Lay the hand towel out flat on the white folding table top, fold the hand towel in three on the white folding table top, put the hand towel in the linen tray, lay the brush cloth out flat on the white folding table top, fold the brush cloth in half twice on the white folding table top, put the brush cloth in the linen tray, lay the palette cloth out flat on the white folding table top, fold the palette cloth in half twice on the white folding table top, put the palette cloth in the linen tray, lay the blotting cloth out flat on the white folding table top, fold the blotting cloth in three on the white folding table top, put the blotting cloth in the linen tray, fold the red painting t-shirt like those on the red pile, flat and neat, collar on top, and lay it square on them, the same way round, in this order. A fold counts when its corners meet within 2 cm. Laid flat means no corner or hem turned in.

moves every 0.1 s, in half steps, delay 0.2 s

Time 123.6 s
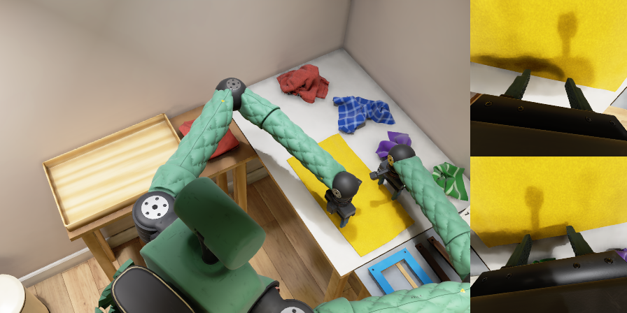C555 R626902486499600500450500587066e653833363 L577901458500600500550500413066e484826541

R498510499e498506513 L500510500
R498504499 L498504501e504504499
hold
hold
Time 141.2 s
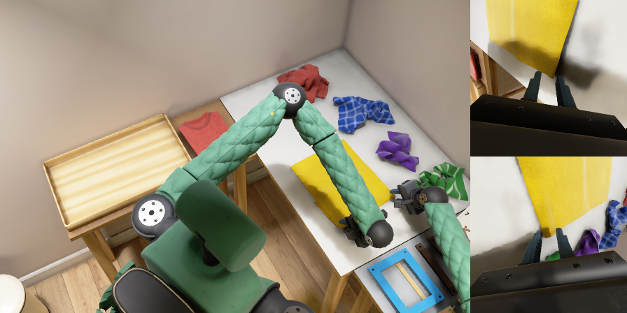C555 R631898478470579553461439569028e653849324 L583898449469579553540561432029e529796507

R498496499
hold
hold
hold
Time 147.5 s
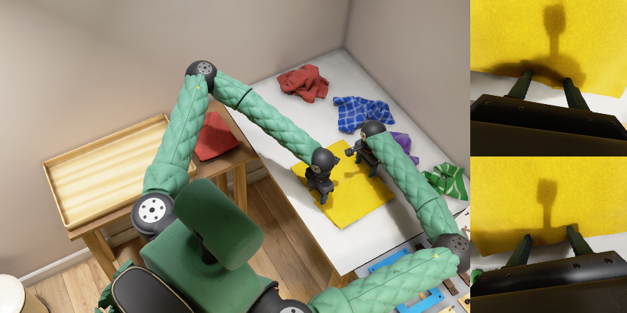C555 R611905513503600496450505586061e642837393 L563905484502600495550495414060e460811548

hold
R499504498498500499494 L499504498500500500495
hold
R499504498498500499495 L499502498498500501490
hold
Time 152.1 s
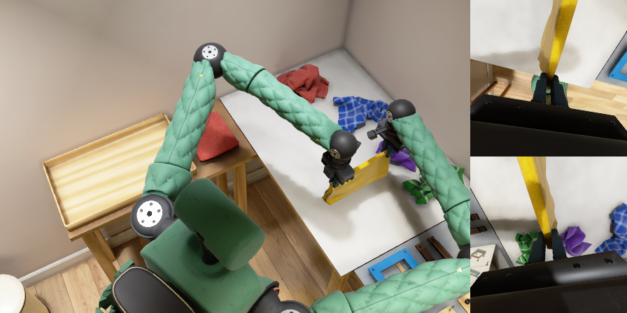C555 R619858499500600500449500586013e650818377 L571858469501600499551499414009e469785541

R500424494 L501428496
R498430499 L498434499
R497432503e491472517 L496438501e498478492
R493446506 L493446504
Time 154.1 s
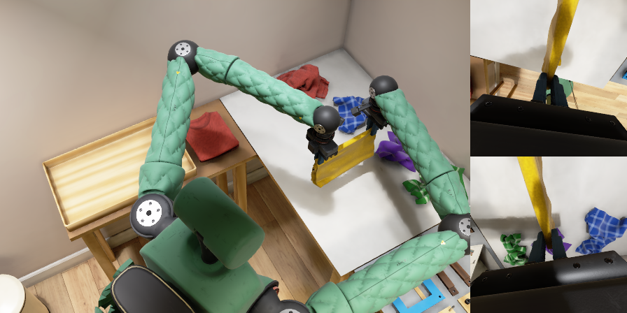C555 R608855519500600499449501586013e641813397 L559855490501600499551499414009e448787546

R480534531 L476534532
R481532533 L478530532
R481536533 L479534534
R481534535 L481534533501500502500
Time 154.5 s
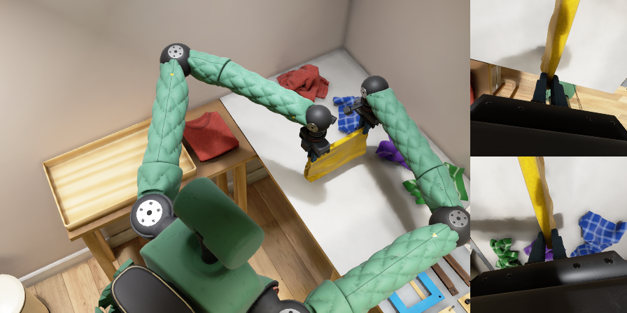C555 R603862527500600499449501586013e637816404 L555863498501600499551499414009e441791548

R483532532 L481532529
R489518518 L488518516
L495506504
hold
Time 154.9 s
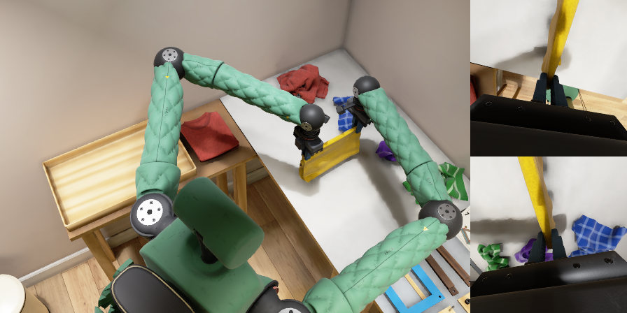C555 R599870534500600499449501586013e633820411 L551870505500600499551499414009e435796549

R503496495
R501496498
hold
hold
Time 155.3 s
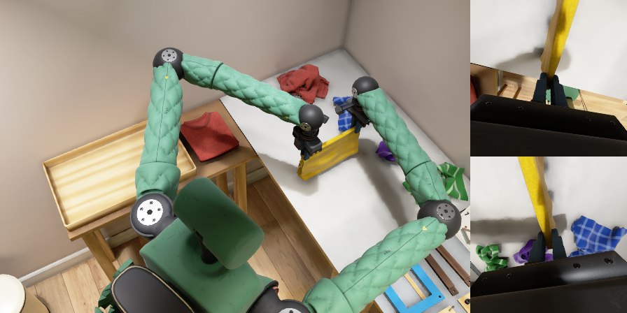C555 R599870534500600499449501586013e633821412 L551871505500600499551499414009e434797550

hold
hold
hold
hold
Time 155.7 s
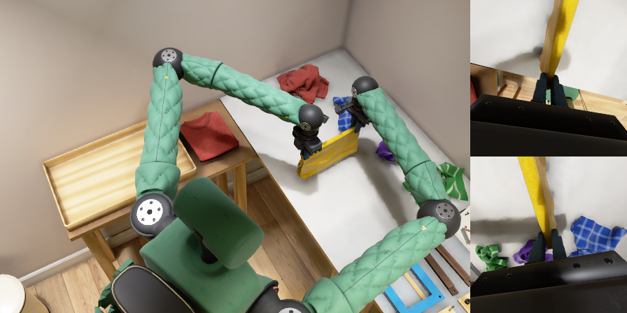C555 R599871535500600499449501586013e632821412 L551871505500600499551499414009e434797550

hold
hold
hold
hold
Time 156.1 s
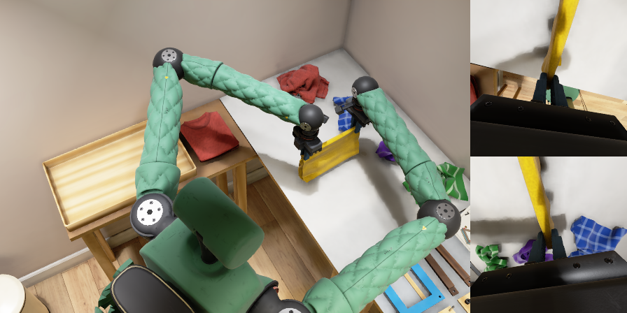C555 R599870535500600499449501586013e632821412 L551871505500600499551499414009e434797550

hold
hold
hold
hold
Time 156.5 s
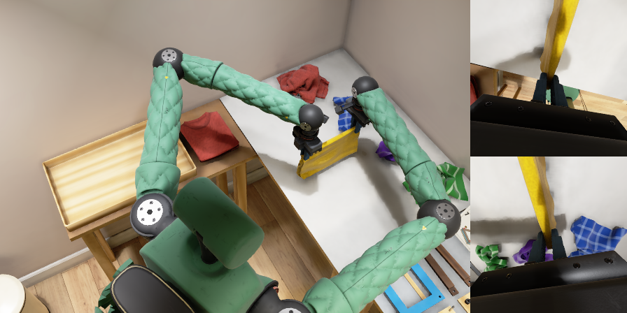C555 R599870535500600499449501586013e632821412 L551871505500600499551499414009e434797550

hold
hold
hold
hold
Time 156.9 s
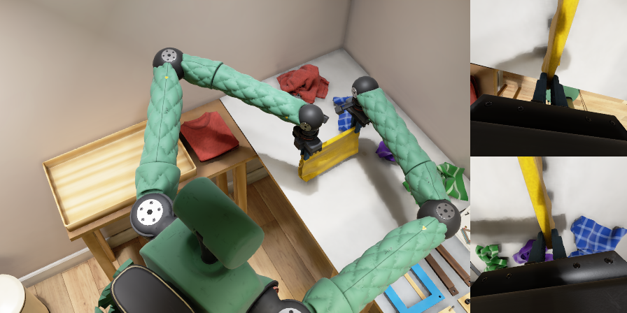C555 R599870535500600499449501586013e632821412 L551871505500600499551499414009e434797550

hold
hold
hold
hold
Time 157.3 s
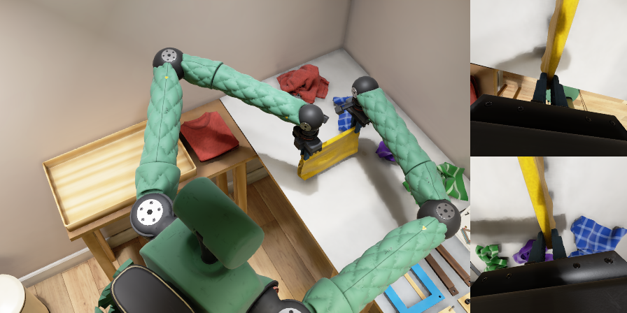C555 R599870535500600499449501586013e632821412 L551871505500600499551499414009e434797550

hold
hold
hold
hold
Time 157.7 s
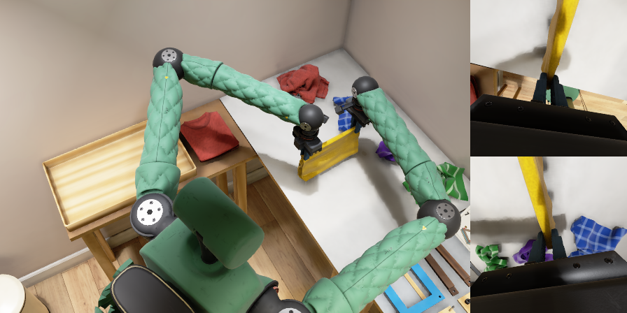C555 R599870535500600499449501586013e632821412 L551871505500600499551499414009e434797550

hold
hold
hold
hold
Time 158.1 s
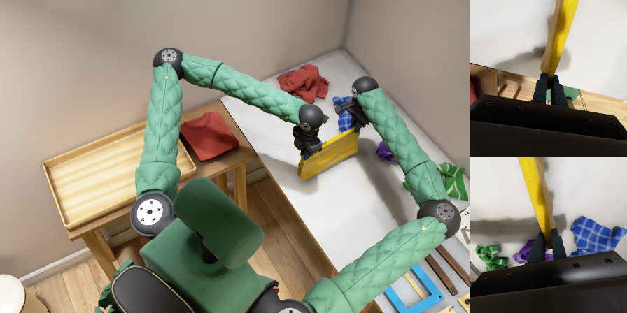C555 R599870535500600499449501586013e632821412 L551871505500600499551499414009e434797550

hold
hold
hold
hold
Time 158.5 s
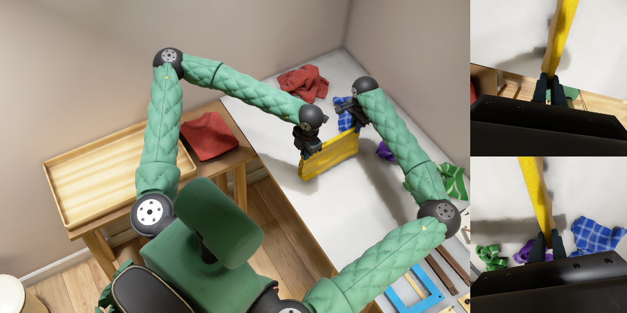C555 R599870535500600499449501586013e632821412 L551871505500600499551499414009e434797550

hold
hold
hold
hold
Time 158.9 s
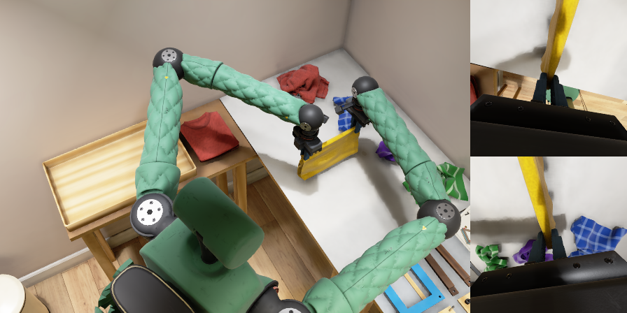C555 R599870535500600499449501586013e632821412 L551871505500600499551499414009e434797550

hold
hold
hold
hold
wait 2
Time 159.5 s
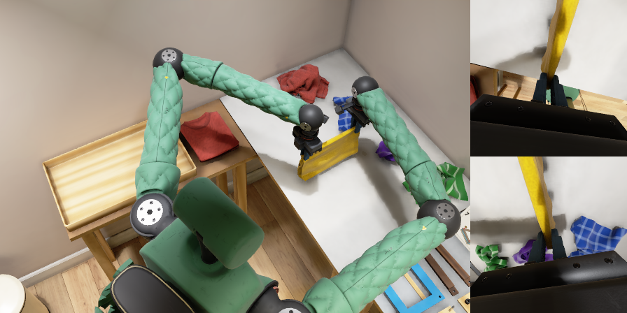C555 R599870535500600499449501586013e632821412 L551871505500600499551499414009e434797550

hold
hold
hold
hold
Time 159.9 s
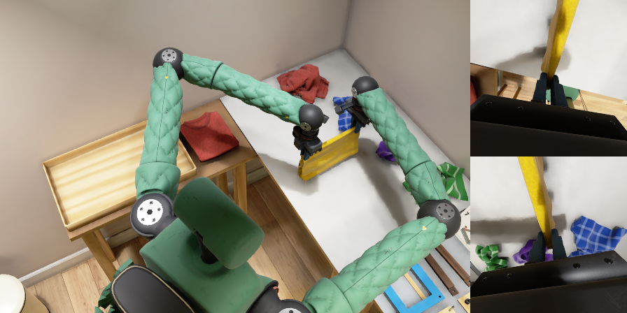C555 R599870535500600499449501586013e632821412 L551871505500600499551499414009e434797550

hold
hold
hold
R507502488505500503500 L505502488505500503500
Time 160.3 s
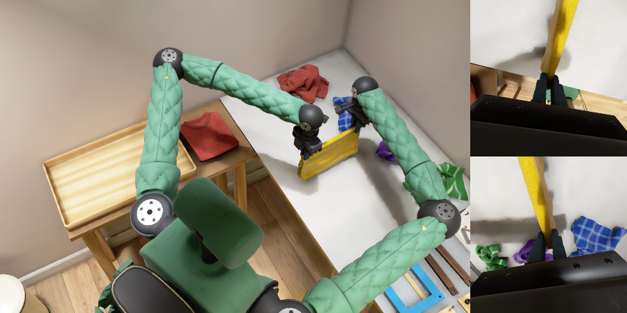C555 R599870535500600499449501586013e632821412 L551871505500600499551499414009e434797550

R512506478510500505500 L511508480510500505500
R517510472512502507500 L517512472512500507500e557492495
R517510472512502507500e521526465 L516512470511500507500
R515514473513500509500 L514514471512500507500
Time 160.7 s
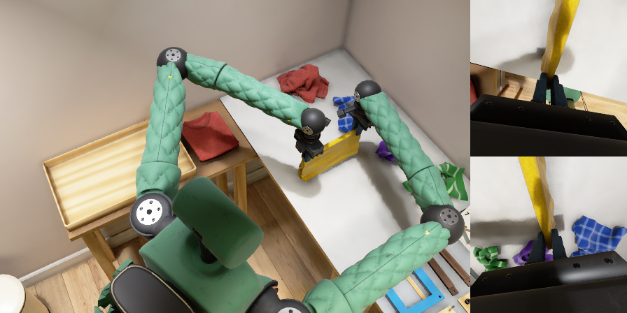C555 R600872532498600503449496586013e635823408 L552872503498600503551504414009e438796549

R513514475513500509500 L515516473512500507500
R513520473515500508500 L516522470513500509500
R516520470515500508500 L516520470516500510500
R517520468515500508500 L515520468516500510500
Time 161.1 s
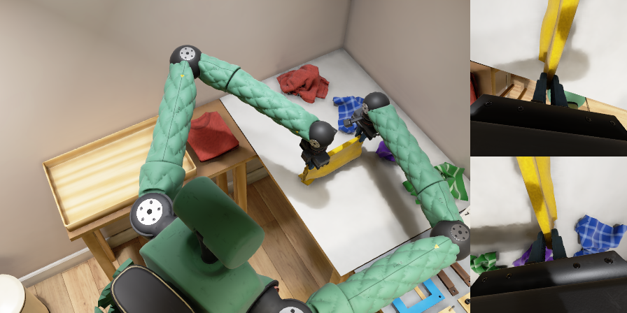C555 R603876527493599513451485586013e640828399 L555876498493599512550514415009e449793548

R515520466515500508500e519534452 L515522468515500508500
R514518469515500508500 L514522469515500508500
R515520473513500509500 L512518471515500508500
R515522473513500509500 L514520471513500509500
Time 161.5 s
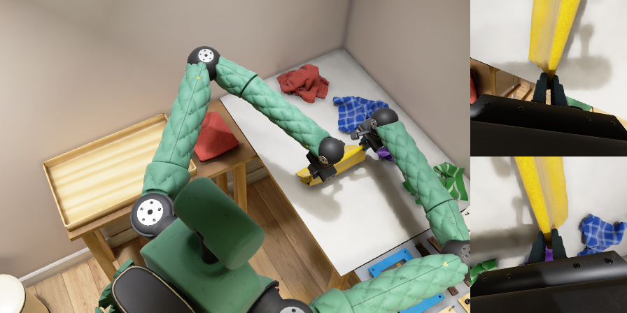C555 R607881521487596523452474583013e645834387 L559882492487596523549526417009e463792545

R512524471513500509500 L514524471512500507500e568504477
R513524473513500509500 L512522471512500507500
R515524473514500506500 L510520472512500507500
R515522473514500506500 L511520474512500507500
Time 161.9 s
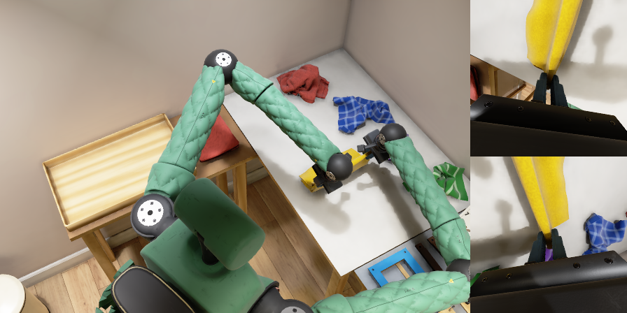C555 R610886515481593532454463580013e649841376 L562887486481593532547537420009e477792541

R515522473512500507500e506530457 L511522474512500507500
R515524473512500507500 L512524471512500507500
R513522475511500507500 L513522473511500507500
R513522473511500507500 L514520471511500507500
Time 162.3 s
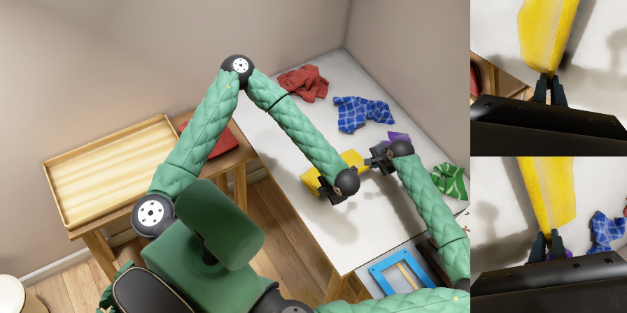C555 R613891509477588541456453576013e651847364 L565892480476588541545547424009e490793535

R513520473510500505500 L515520468510500505500
R514522471510500505500 L515520468509500503500
R514520471510500505500 L512520471510500505500
R514520471510500505500 L512520469510500505500
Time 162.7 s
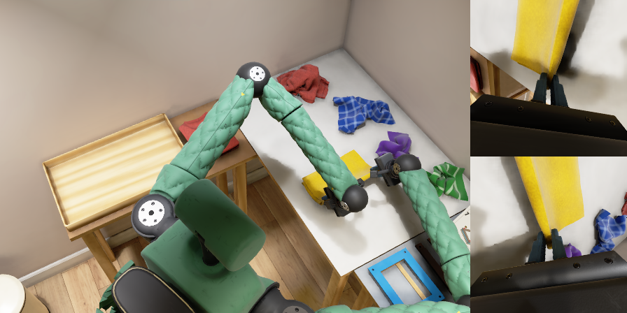C555 R617897504473584548458445572013e652852354 L569897474472584547543555428009e502795529

R515518473507500504500 L512518469507500504500
R509510483505500503500 L507510481505500503500
hold
hold
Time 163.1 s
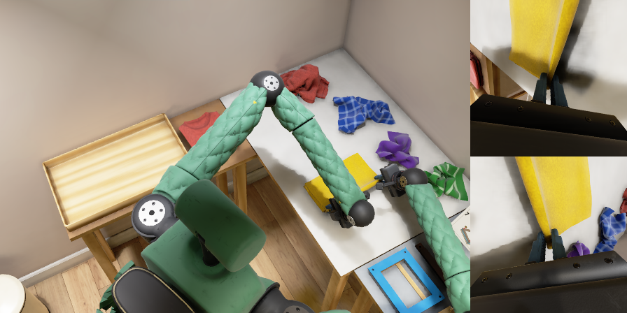C555 R620901497469579553460439569013e652856344 L572901468469579552541561432009e513798522

hold
R498496501
R500496500500500500514 L498498499500500500514
R498496501500500500505 L498498499500500500509
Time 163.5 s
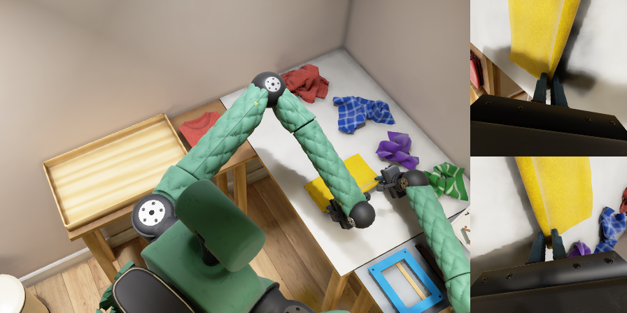C555 R620902497469579553460439568013e652857342 L572902468469579553541561432009e514799521

hold
hold
R496496501499500498512 L496496501500500500511
Re498498509
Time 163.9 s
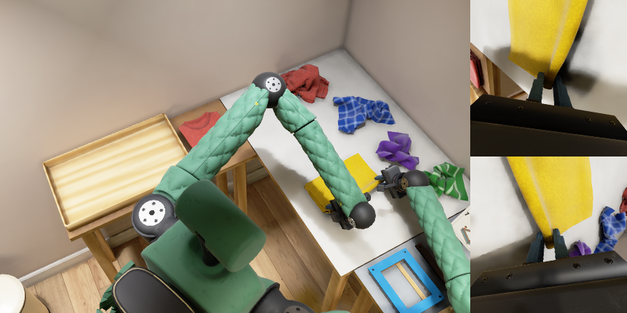C555 R620902497469579553460439568018e652857342 L572902467469579553540561432018e514799521

R498494499500500500500 L498496501
hold
R499496498 L499496496
R503490489 L505490488
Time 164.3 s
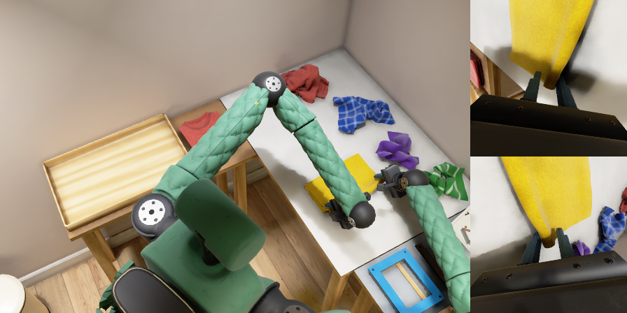C555 R620901497469579553460439568030e652856342 L572901468469579553540561432030e514798521

R508484479 L510484478
R513482473 L512482471
R513482473 L512482471
R513482475 L513482473e527478471
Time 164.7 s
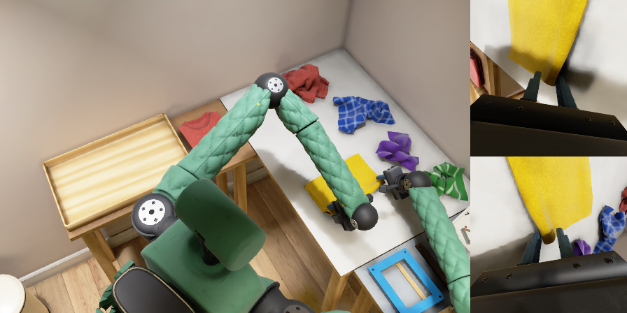C555 R622899494469579553460439568030e652855340 L574900465469579553540561432030e516798519

R512484478 L511482476e530456462
R506488484 L506486486
L500492494
hold
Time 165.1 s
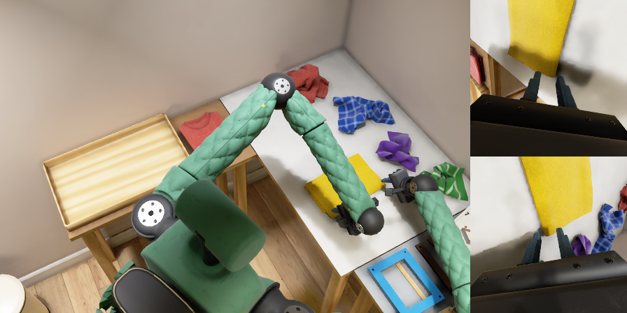C555 R625897489469579553460439568030e653854335 L577897459469579553540561432030e521792514

R497498503
hold
hold
hold
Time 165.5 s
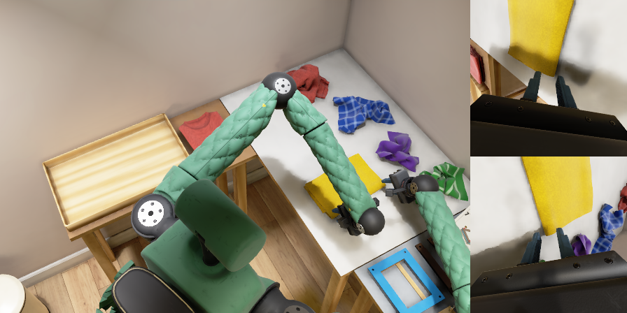C555 R625897489469579553460439568030e653853334 L577896459469579553540561432030e522791513

hold
hold
R503482497489500493505 L489482499488500493506
R510466493478502488511 L482468497477500486511
R509458495472502483500 L479464498472500483500
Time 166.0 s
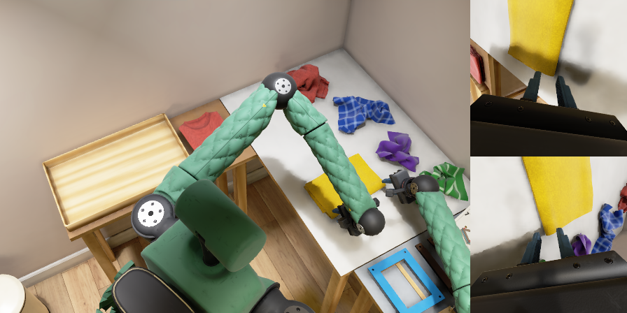C555 R625897489469579553460439568030e653853334 L577896459469579553540561432030e522791513

R509462495472500483509 L477468499472500483508e434502551
R509466502472500483500 L471472502473500485500
R505472509473500485507 L467478508473500485514
R498482520473500485500e497468580 L454490520475500485500
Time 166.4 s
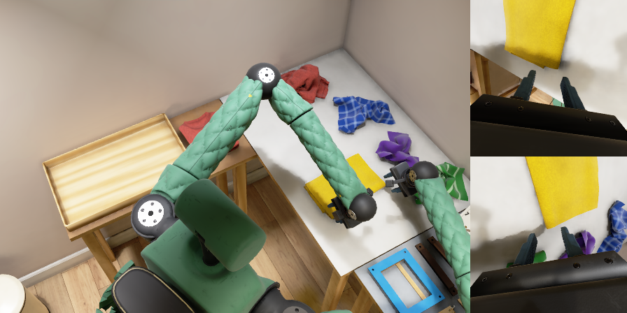C555 R628890488478590538455456578047e654845341 L573890459478590538546543422049e508789523

R493488531475500485506 L443496534475500485514
R488492537475500485500 L434500539475500487500
R487494541475500485506 L429500540475500485513e365536559
R487496541475500485500 L428502538475500485500
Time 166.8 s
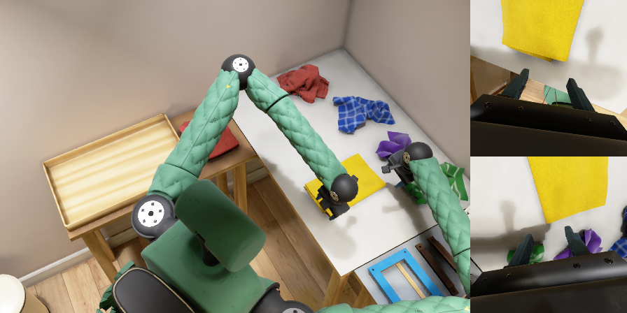C555 R628886492488597520452477584060e654837356 L565888463489597520549523416077e487793536

R489496539477500486500 L433502535477500486500
R494498523486500489500 L457502523485500492500
R498498507
L499498496
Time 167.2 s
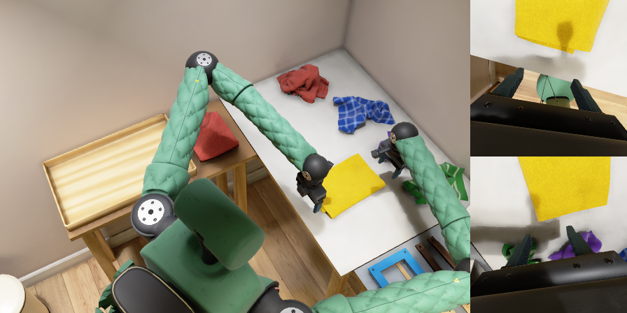C555 R626886501498600502450497587066e650832374 L550889471499600502550502414090e458800547

hold
hold
hold
R494498502 L505498503500486500496
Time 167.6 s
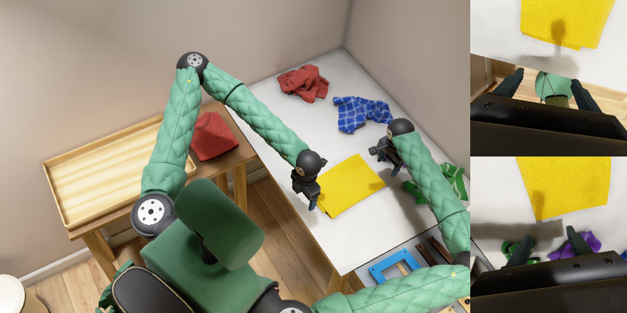C555 R626886502500600500450500587066e650831377 L548889472500600499550499414090e453801549

R490502503 L510500505500470500492
R490504503 L514502504500466500500e514506498
R490504503500498500503 L514504504500464500495
R490502503 L516502504500464500500
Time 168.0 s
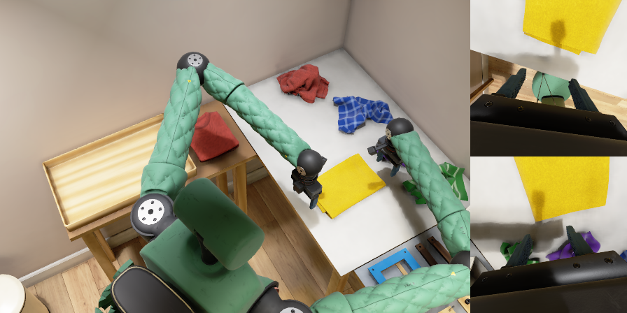C555 R625887502501600500450500587066e649832377 L549889473500600499559499419082e454802548

R489502503500500500495 L514502506500464500496
R488504502 L514502506500466500500
R488504502 L512502507500466500496
R489504503 L512504505502464499500e514506498
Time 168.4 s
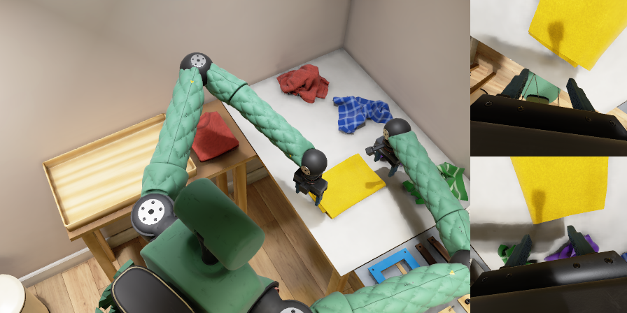C555 R623888503500600500450500586069e649832379 L553890474500600499578499437073e456802548

R489502503500498500500 L514504504502464499495
R489504503 L514502504500466500500
R489504503 L514502504500466500496
R489504503500500500503 L511502503500464500500
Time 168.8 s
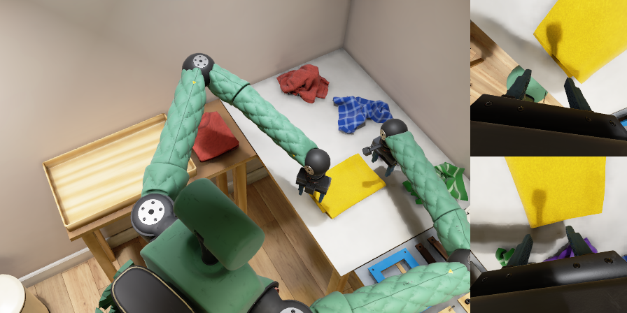C555 R621890504500600500449500586064e648833380 L556891476500600500591500459064e458802548

R490504503 L511502503500464500496
R490504501 L514502506499464498500e512506498
R490504501500500500495 L514504506501466498496
R490504503 L514502504502466499500
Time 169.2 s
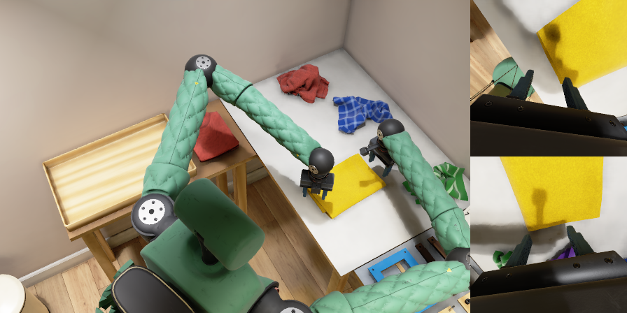C555 R619891505500600500449500586067e648834381 L558892477500600499599500485056e460804548

R490506503500498500494 L514502504500466500495
R489504503 L514502504500464500500
R489504503 L514504504500464500496
R489504503 L514504504500466500500
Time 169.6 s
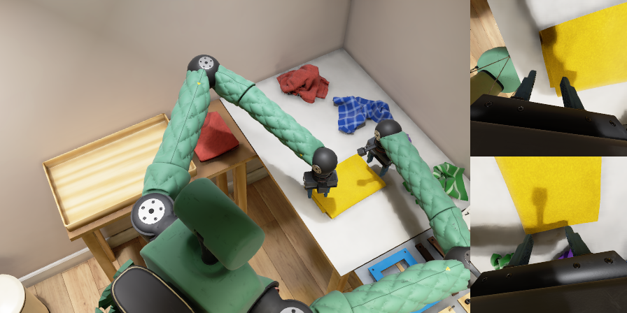C555 R617893506500600500449500586061e647835382 L562893478501600500599499510047e462804547

R489506503 L514506504500466500495
R489512503 L514510504500468500500e516510497
R489518503e491512519 L514516504500470500492
R489524503 L512520505502476499500
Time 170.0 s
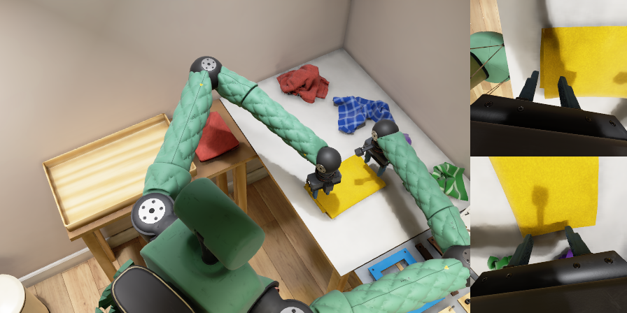C555 R615894507500600500448500586061e647836384 L565895480500600500594500535038e464805547

R491524505 L511524503502484499500
R492522502 L507522502499492498500
R494518500 L504520501
R494514500 L500516500
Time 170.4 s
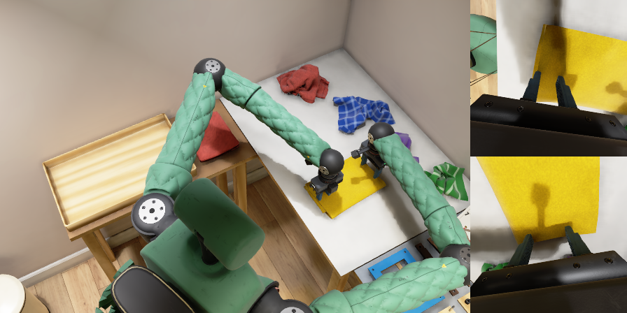C555 R613900508500600499448501586061e646838385 L568900481500600501586500551030e467807546

R496512499 L499512498
R498506499500500500497 L500506500
R499502498500500500496
L498500499
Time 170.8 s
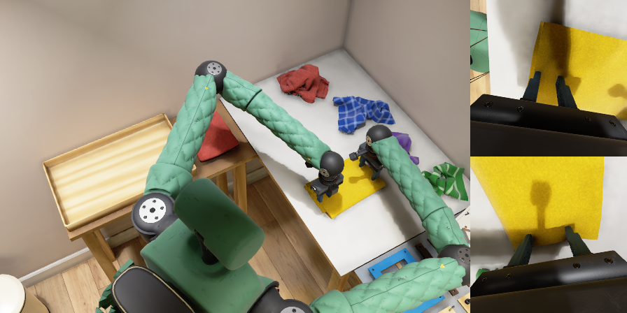C555 R612903508500600500448500586061e645840386 L569903481501600500585499552030e468810546

R499500498500500500503
hold
hold
hold
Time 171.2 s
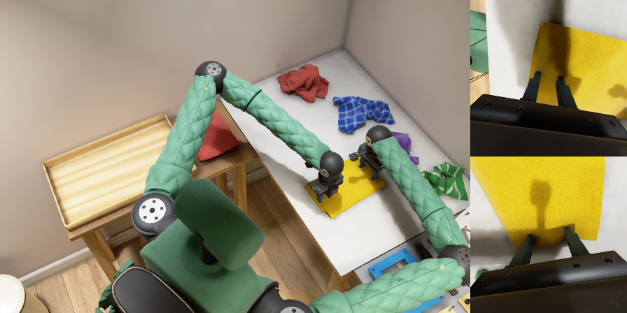C555 R612904508500600500448500586057e645840386 L569904481501600500585499552030e468810546

hold
R497500490500506500500 L492502500500506500500
R494502475500516500500 L480502502500516500500
R493502462500524500500 L471502502500524500500
R493500456500528500500 L468500503501528502500
